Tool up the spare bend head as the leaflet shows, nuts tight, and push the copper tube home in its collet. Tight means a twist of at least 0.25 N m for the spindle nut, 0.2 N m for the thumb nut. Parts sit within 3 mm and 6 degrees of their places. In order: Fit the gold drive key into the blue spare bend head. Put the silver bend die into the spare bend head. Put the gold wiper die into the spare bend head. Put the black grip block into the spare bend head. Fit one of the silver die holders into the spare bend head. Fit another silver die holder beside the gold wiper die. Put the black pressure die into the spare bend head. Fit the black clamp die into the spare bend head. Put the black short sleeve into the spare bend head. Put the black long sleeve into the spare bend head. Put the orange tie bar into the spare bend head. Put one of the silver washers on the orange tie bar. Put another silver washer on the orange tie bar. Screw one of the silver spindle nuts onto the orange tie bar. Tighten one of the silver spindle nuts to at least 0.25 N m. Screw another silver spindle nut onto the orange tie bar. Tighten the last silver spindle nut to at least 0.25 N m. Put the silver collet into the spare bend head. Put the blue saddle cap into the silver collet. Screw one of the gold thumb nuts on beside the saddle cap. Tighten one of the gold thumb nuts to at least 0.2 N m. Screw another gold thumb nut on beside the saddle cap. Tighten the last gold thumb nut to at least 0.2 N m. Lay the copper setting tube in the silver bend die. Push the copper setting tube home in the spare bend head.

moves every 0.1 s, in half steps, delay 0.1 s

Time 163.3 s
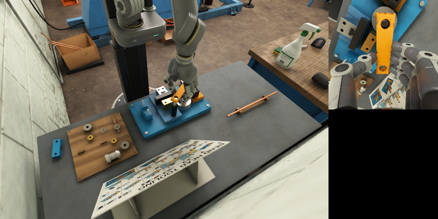C554 R520637373499600500585501448026t500475675i530524678m500524678r470524678e498510449

R498498501501500497500
R497504499503500496500
R497508499504500498500
R499508498505500497500
R500506500
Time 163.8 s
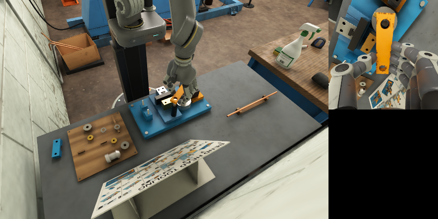C554 R520639373501600503586501448026t500474675i530524678m500524678r470524678e498511447

R497506499
R500508500
R500508500
R500506500
R500506500
